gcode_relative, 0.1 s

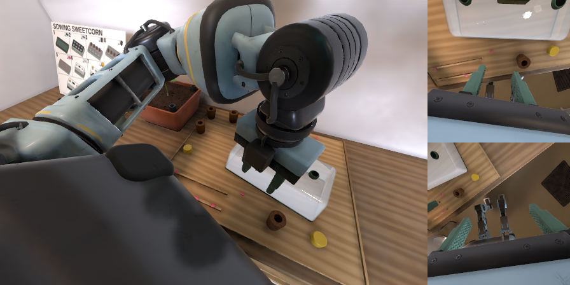R 339 -136 271, 0 0 -100, 0 -100 0, 110. L 366 106 141, 1 0 -100, -5 -100 0, 50. Base. Head 46 48. Camera 195 57 407, 47 48 -74, 72 -70 0

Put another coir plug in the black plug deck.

T2 G91 G1 X-0.3 Y-18.1 Z-5.7 A-0.1 B-0.2 C-3.2 S50.0
